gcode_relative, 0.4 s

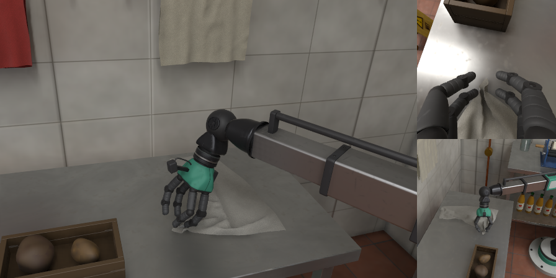R 680 509 761, -10 44 -89, 97 23 0, 35, tips 18 -26 146, 18 25 146, -18 24 146, -18 -24 146. Camera -31 702 1350, 84 -31 -46, -32 -95 5

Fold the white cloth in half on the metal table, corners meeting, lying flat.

G91 G1 X-5.4 Y11.2 Z-17.5 A-12.0 B-2.7 C-5.6 S34.9
M100 (thumb) 0.0 1.6 0.3
M100 (index) 0.0 -2.0 0.2
M100 (middle) 0.0 -0.5 0.0
M100 (ring) 0.0 -0.2 0.0
